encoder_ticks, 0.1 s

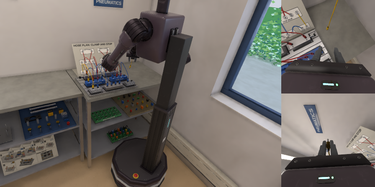R joints -27 23 46 126 -37 12 -50, 478 -392 1300, 95 28 14, 17 -6 -98, 13. L joints 34 1 -67 98 -57 -64 79, 366 -210 1056, 33 -46 -82, -81 -59 0, 40. Torso joints 913. Base. Camera -481 1031 1612, 43 -75 -51, -82 -56 14
1737,2307,2570,3481,1632,2183,1476,13,2439,2062,1291,3168,1401,1317,2951,40,913,0,0,2048

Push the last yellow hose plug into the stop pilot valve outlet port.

1742,2311,2570,3490,1632,2172,1486,0,2439,2061,1291,3168,1401,1317,2951,40,913,0,0,2048
